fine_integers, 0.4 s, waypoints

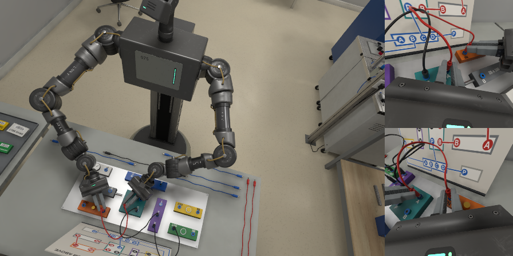R 692 -63 892, 66 55 -50, 64 -77 0, 12. L 650 34 892, 75 -44 -49, -50 -87 1, 11. Base. Camera 885 224 1986, -56 0 -83, -24 96 16
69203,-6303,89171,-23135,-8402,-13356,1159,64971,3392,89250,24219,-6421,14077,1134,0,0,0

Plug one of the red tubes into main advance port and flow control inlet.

69140,-6273,88963,-23165,-8501,-13168,29,64992,3384,88950,24232,-6431,14065,0,-2,0,0
